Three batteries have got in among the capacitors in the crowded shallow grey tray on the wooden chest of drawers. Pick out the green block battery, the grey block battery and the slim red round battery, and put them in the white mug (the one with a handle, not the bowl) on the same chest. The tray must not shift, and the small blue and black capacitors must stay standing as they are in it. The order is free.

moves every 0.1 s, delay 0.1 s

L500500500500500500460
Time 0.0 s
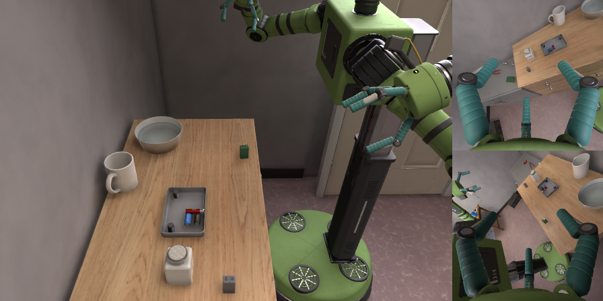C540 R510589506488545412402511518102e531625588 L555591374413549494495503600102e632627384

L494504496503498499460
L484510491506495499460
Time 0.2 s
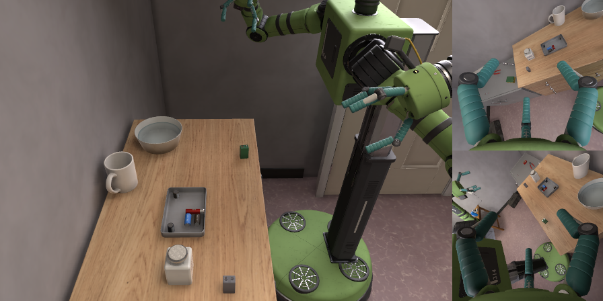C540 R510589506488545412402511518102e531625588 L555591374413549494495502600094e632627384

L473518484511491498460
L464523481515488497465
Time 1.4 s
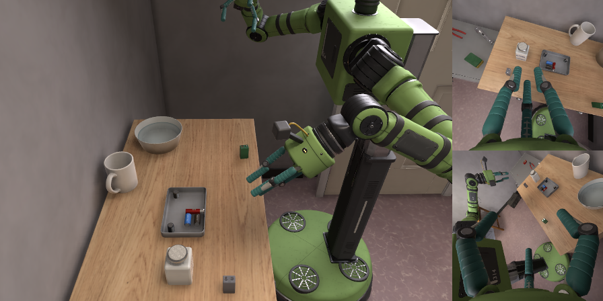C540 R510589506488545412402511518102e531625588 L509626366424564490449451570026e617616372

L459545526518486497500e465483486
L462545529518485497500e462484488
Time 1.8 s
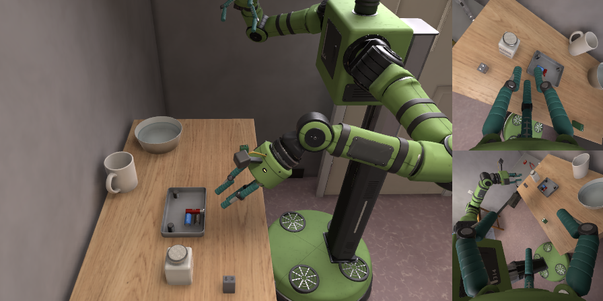C540 R510589506488545412402511518102e531624588 L495642376429570492436440547026e604610368

L475536533518486497500
L479534534518486497500
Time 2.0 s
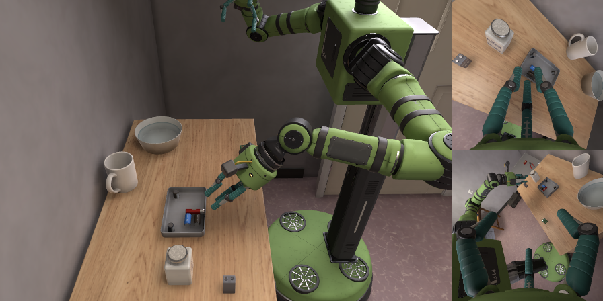C540 R510589506488545412402511518102e532625588 L490649381431572493431437535026e597606366

L480533536518486497500
L482533538518486496500
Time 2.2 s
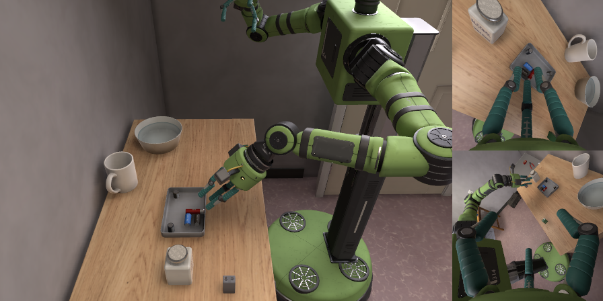C540 R510589506488545412402511518102e532625588 L487654386432573495428435525026e594604366

L484529534516488497500e460488503
Re499501499 L488522528513491498500e470496504
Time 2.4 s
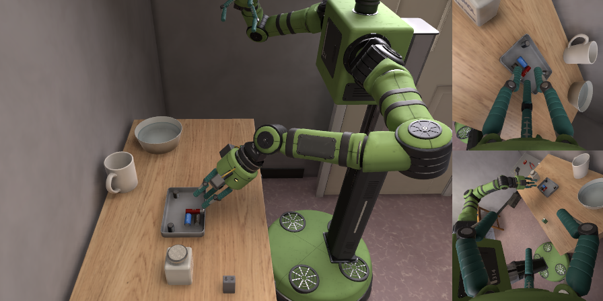C540 R510589506488545412402511518102e531625588 L483661394435576498424435508026e582599366

L493514517508494499500
L498506509
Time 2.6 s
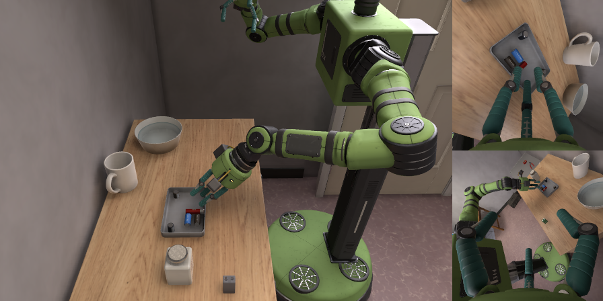C540 R510589506488545412402511518102e531625588 L482664398435576500424435501026e578599367

hold
L500499500500500500500
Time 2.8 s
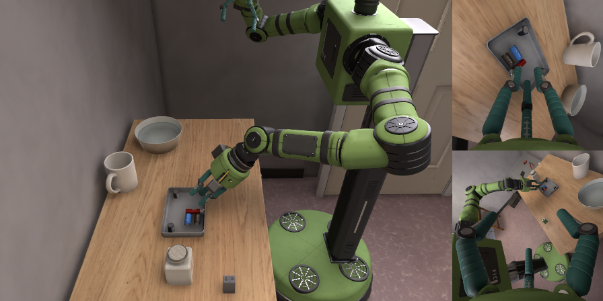C540 R510589506488545412402511518102e531625588 L482664399435576500424435500026e577599367

hold
hold
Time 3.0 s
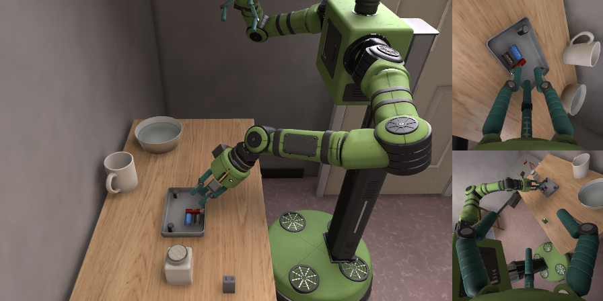C540 R510589506488545412402511518102e531625588 L482664399436577500423436500026e577599367

L499501500
L493506501500499500500
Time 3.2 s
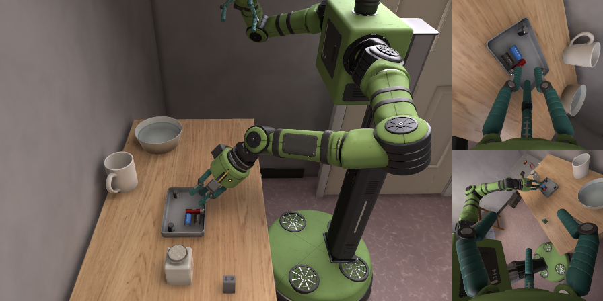C540 R510589506488545412402511518102e531625588 L481664399436577500423436500026e577599367

L486512501
L483520502
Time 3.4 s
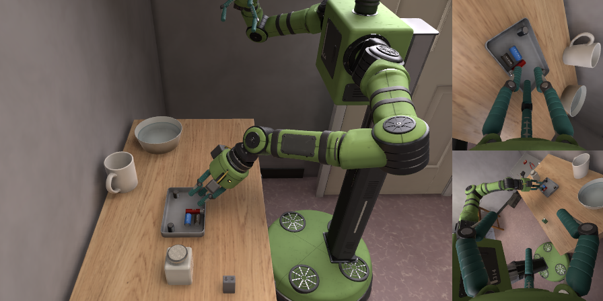C540 R510589506488545412402511518102e531625588 L480665399436576499424436499026e576599367

L484523501
L490521500
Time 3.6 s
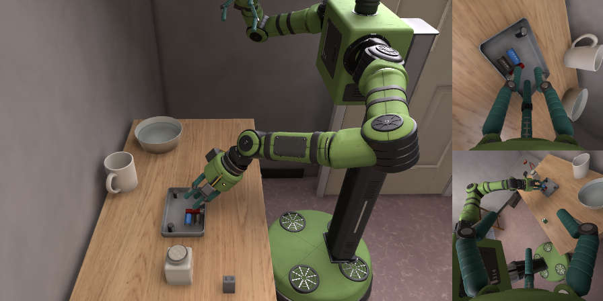C540 R510589506488545412402511518102e531625588 L476670399436577499423436499026e570599369

L496515500e493506503
L500508501e497506502
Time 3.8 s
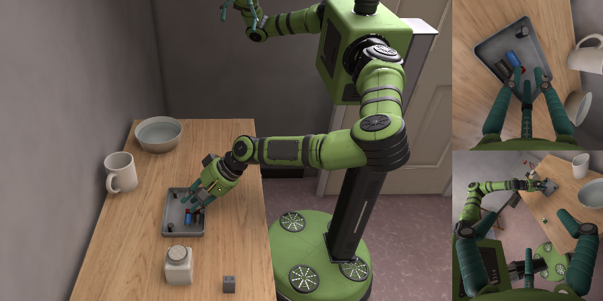C540 R510590506488545412402511518102e531625588 L475674399436577499423436499026e568600370

L501504503
L500501506
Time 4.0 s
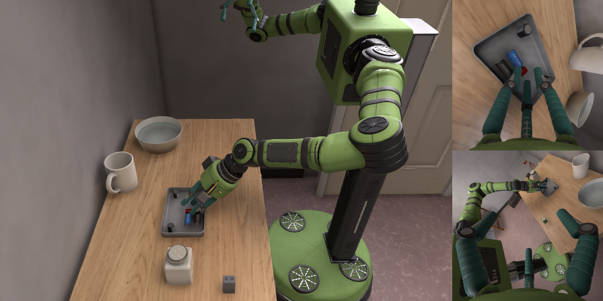C540 R510589506488545412402511518102e531625588 L475674399436577499423436499026e568601370

L500501509
L501502509
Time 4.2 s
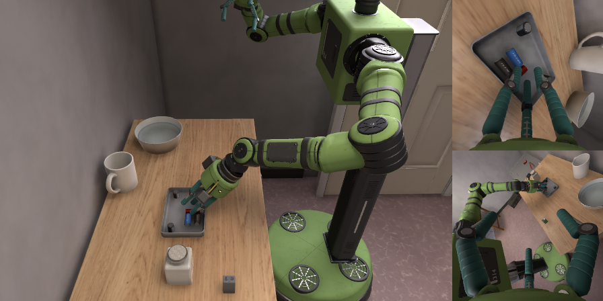C540 R510589506488545412402511518102e531625588 L475675401436577499423436499026e567601370

L503504506
L504505502
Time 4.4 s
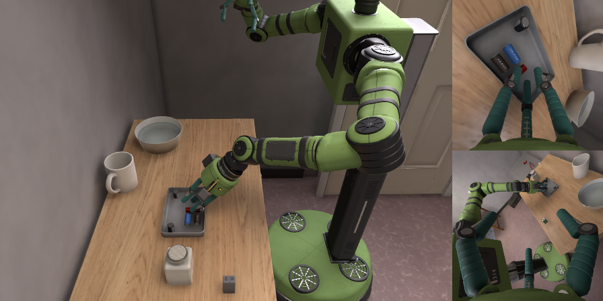C540 R510589506488545412402511518102e531625588 L476675402436577499423436499026e566601370

L504505500
hold
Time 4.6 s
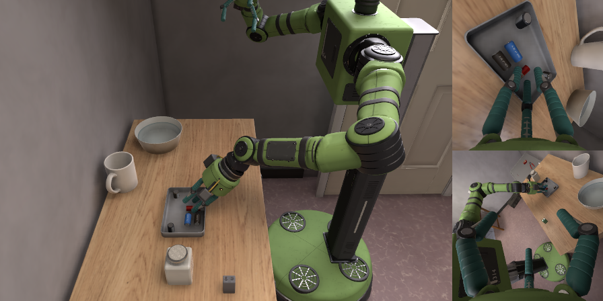C540 R510589506488545412402511518102e531625588 L476676402436577499423436499026e567602370

L502502500
hold
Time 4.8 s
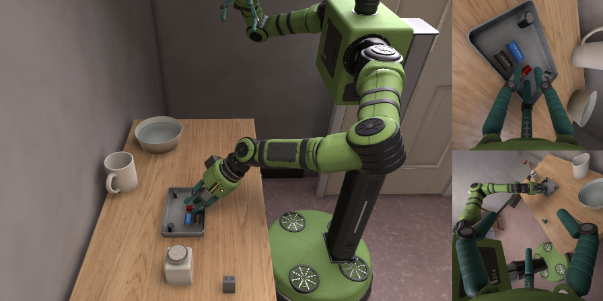C540 R510589506488545412402511518102e531625588 L477676402436577499423436499026e567602370

hold
hold
L500500500500500500484
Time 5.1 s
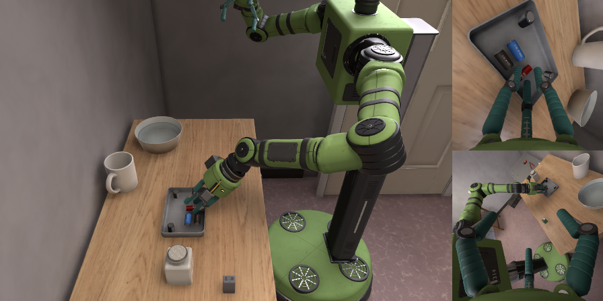C540 R510589506488545412402511518102e531625588 L477676402436577499423436499026e567602370

hold
hold
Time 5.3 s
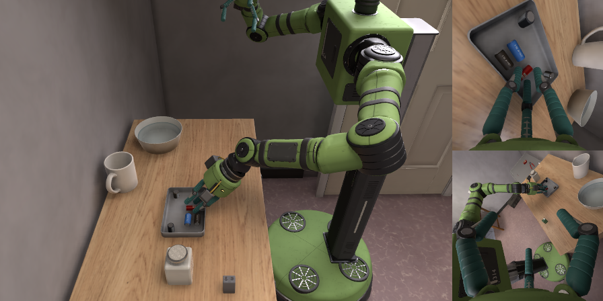C540 R510589506488545412402511518102e531625588 L477676402436577499423436499016e567602370

hold
hold
hold
L500500500500500500504
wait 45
L499487500
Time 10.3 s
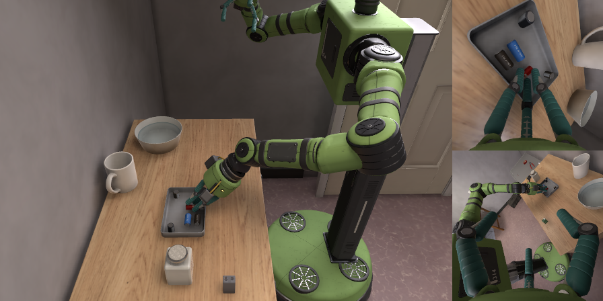C540 R510589506488545412402511518102e531625588 L477677402436577499423436499016e567602370

L498474501500499499500
L493457503500499498500
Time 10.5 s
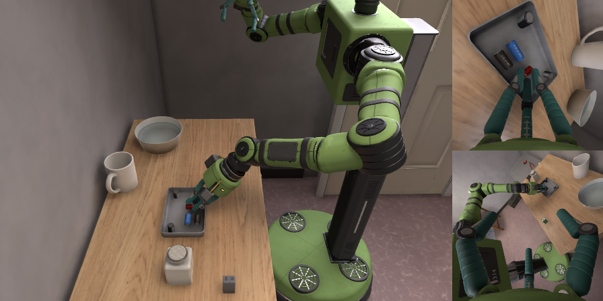C540 R510589506488545412402511518102e531625588 L476673402436577499423436499016e568601370

L486450507500499496500
L474447511499500494500
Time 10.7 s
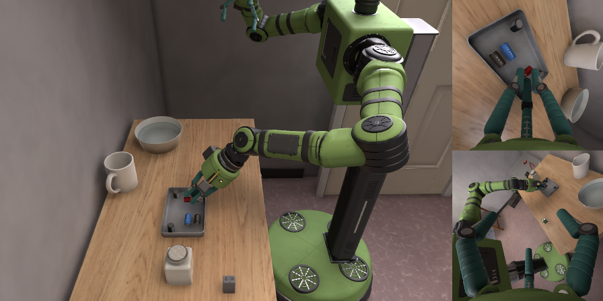C540 R510589506488545412402511518102e531625588 L475667403437577498423437498016e568600369

L464451516499500493500e462476517
L454459520499499493500
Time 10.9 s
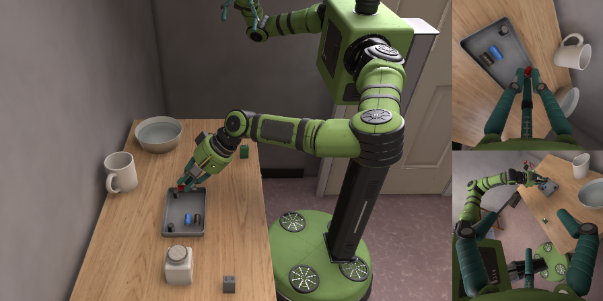C540 R511589506488545412402511518102e531625588 L471657405440580498420440498016e565597370

L448466523499499494500
L444473525499499494500
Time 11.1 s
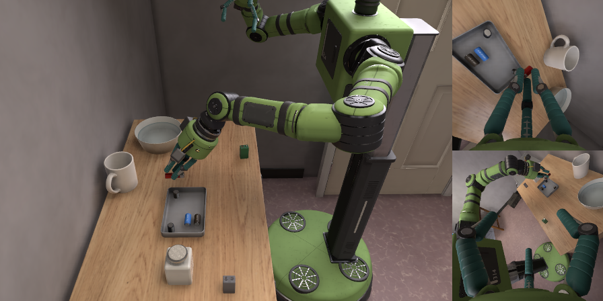C540 R510589506488545412402511518102e531625587 L460648409444583497417444498016e552591377

L443479526499499495500
L441487527499499496500
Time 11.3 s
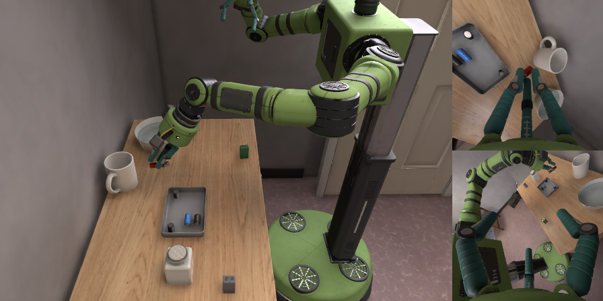C540 R510589506488545412402511518102e531625587 L449644414448585497415448498016e542588385

L441495527499499497500
L443505526
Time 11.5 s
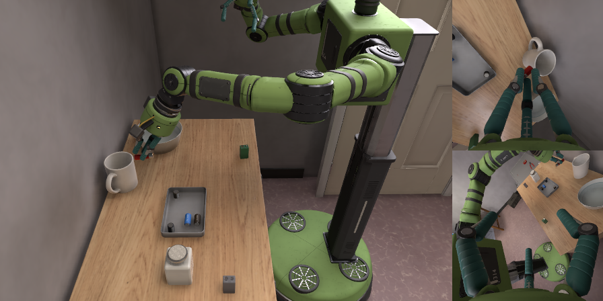C540 R510589506488545412402511518102e531625587 L441643418450586496414450498016e537588390

L448513523
L461519517
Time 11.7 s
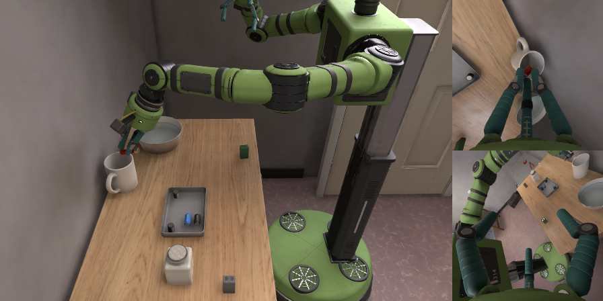C540 R510589506488545412402511518102e531625588 L431644423451587496413451498016e528589402

L474520510
L488516503
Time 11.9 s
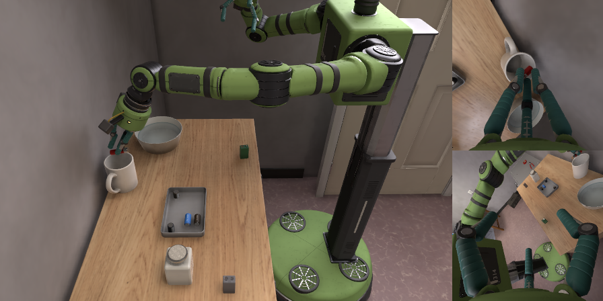C540 R510590506488545412402511518102e531625587 L424647426451587496413451498016e522593412

hold
hold
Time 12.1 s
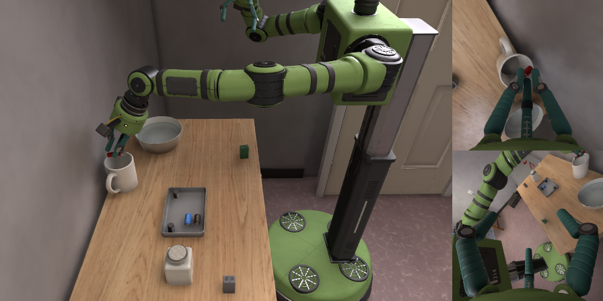C540 R510589506488545412402511518102e531625588 L422650427450587496413450498016e520596418

hold
hold
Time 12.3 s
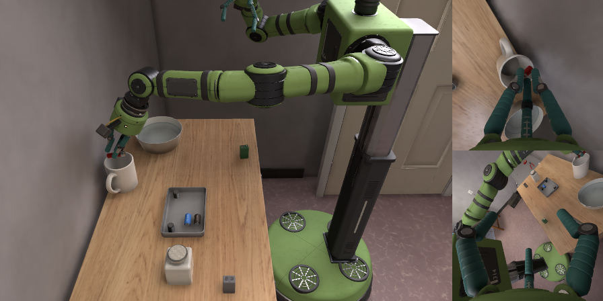C540 R510589506488545412402511518102e531625588 L422650426450586496413450498016e520596418

hold
L500509501
L500517501
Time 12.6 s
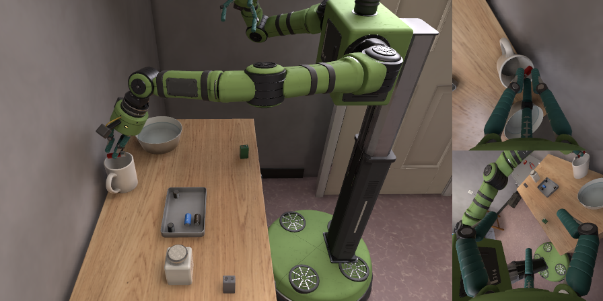C540 R510589506488545412402511518102e531625588 L422650426450587496413450498016e520596417

L500525500
L499526499
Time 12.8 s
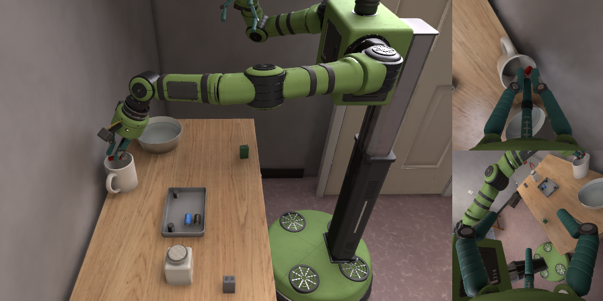C540 R510589506488545412402511518102e531625587 L422655427450587496413450498016e519598418

L500525498
L500520498
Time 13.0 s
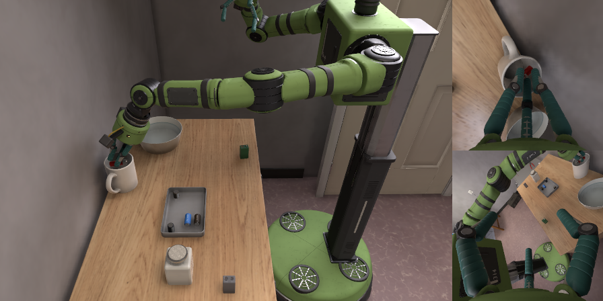C540 R510589506488545412402511518102e531625587 L422658426450587496413450498016e519600418

L501512499
hold
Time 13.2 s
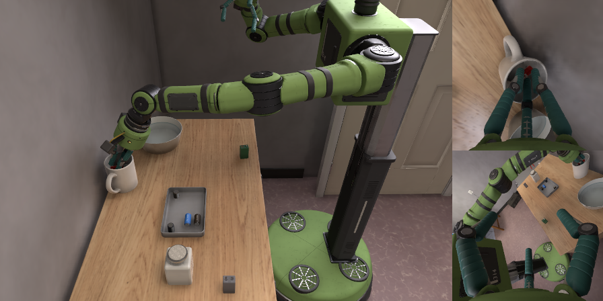C540 R510589506488545412402511518102e531625587 L422662426450587495413450498016e519602419

hold
hold
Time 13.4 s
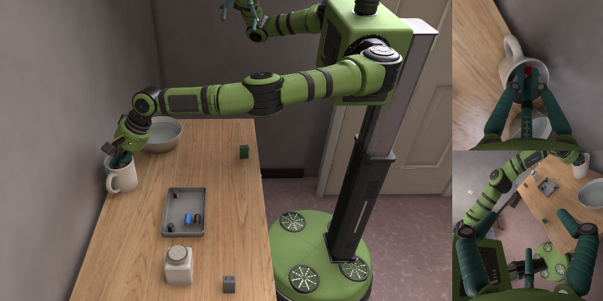C540 R510589506488545412402511518102e531625587 L422663426450586495414450498016e519603418

hold
L500500500500500500514
L500500500500500500506
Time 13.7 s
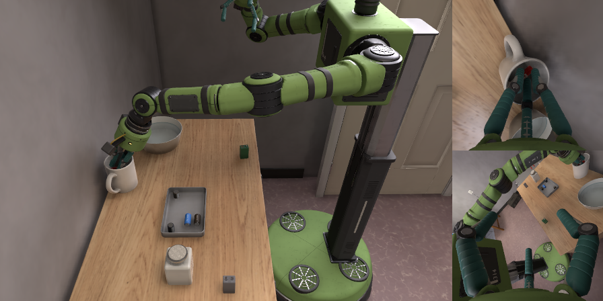C540 R510589506488545412402511518102e531625587 L422663426450587495413450498016e519603418

hold
hold
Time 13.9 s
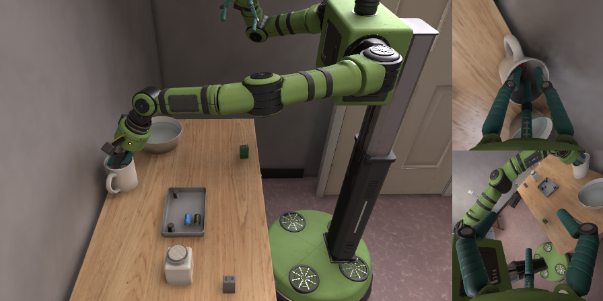C540 R510589506488545412402511518102e531625587 L422663426450586495413450498029e519603419

hold
L500500499
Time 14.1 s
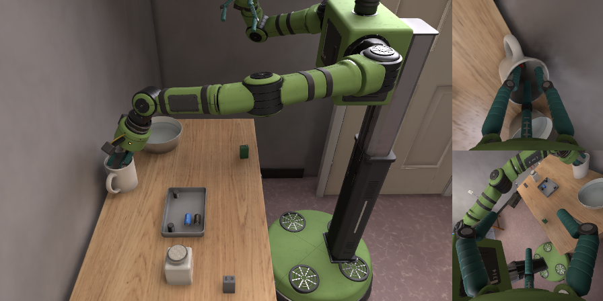C540 R510589506488545412402511518102e531625587 L422663426450587495413450498029e519603419

hold
hold
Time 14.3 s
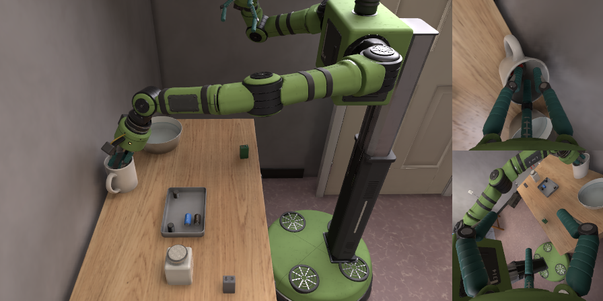C540 R510589506488545412402511518102e531625587 L422663426450587495413450498022e519603419

hold
hold
L500487502
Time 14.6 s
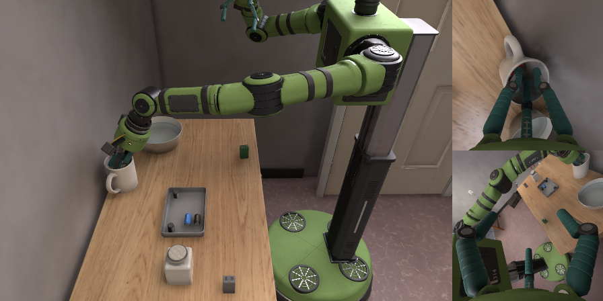C540 R510589506488545412402511518102e531625587 L422663426450587495413450498022e519603418

L501473502500501500500
L505456498497505501500
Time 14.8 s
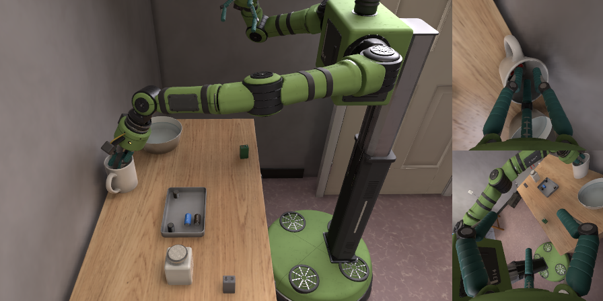C540 R510589506488545412402511518102e531625587 L422661426450587495413450498022e519602418

L512449491494509501500
L523450480491514502500e522466456
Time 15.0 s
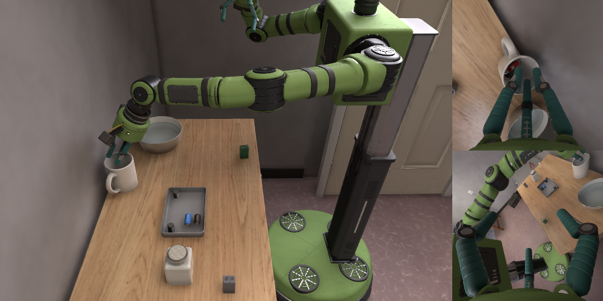C540 R510589506488545412402511518102e531625587 L423653426449586496414449502022e520598416

L533458470489517502500e531469447
L542472461488518502500e542477440
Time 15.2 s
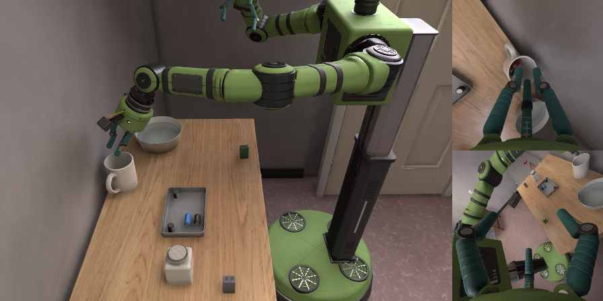C540 R510589507489545411402511518102e531625588 L429641421447585495416448516022e526589404

L547483457488518502500e546487442
L550493455488518502500
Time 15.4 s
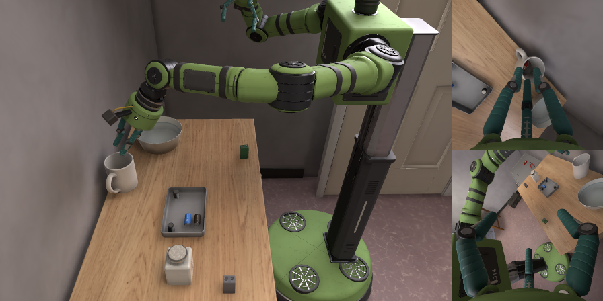C540 R510589506488545411402511518102e531625588 L435638415446584494418449526022e530587399

L550499455488519502500
L550504455488518502500
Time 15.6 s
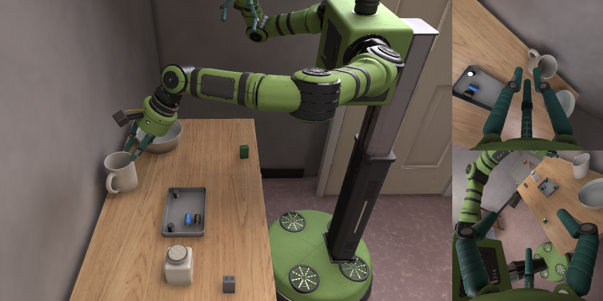C540 R510589506489545412402511518102e531625588 L446637405443582494424450542022e544586384

L550507455488518502500
L550510455488518502500
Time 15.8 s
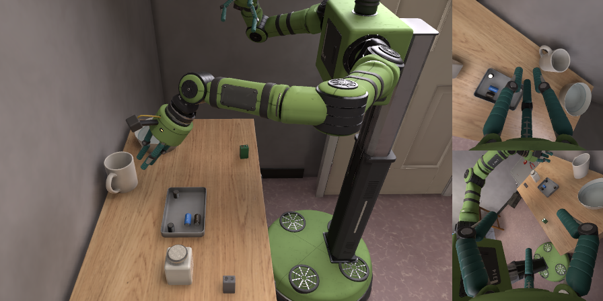C540 R510589506489545412402511518102e531625587 L453637399441581494428452551022e549587380

L549512455488518502500
L549514455488518502500
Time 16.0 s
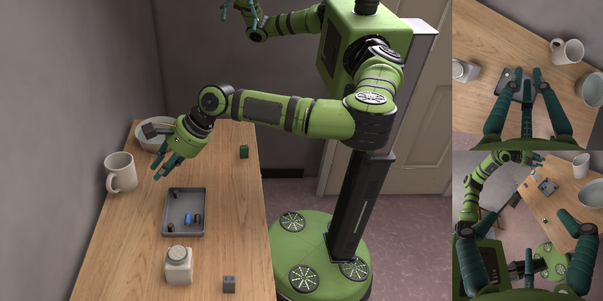C540 R510589506489545412402511518102e531625587 L462639391440579495436455562022e560590373

L549516456488518502500
L548517456489517502500
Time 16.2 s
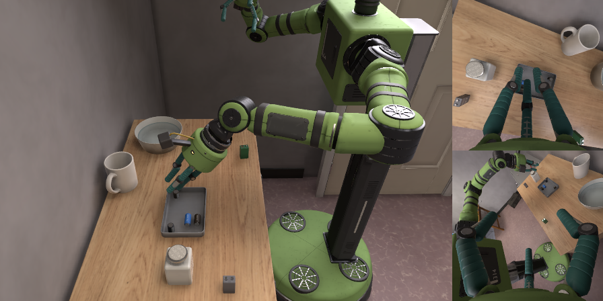C540 R510589506489545412402511518102e531625587 L471641383438578496444459572022e571594369

L548518457490516502500
L547519457493511501500
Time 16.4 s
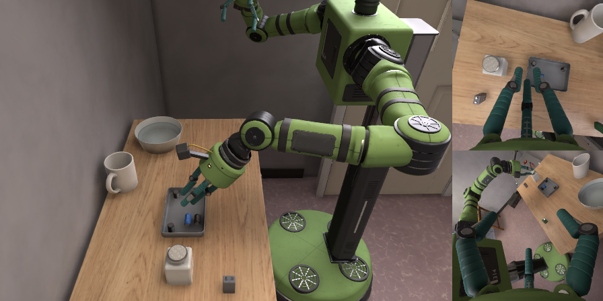C540 R510589506489545412402511518102e531625587 L482645373436577498454465582022e588600366

L547521457496506501500e551520503
L547523457498502500500e547520506
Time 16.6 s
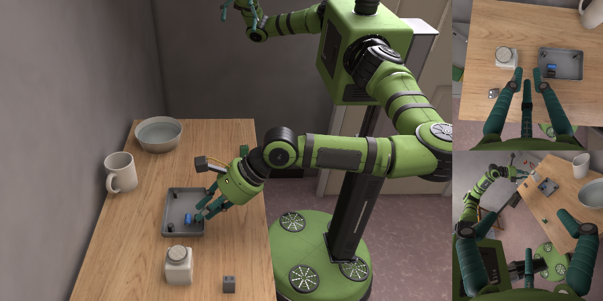C540 R510589506489545412402511518102e531625587 L490649366435576498459467585022e597604366

L546524457
L543526459
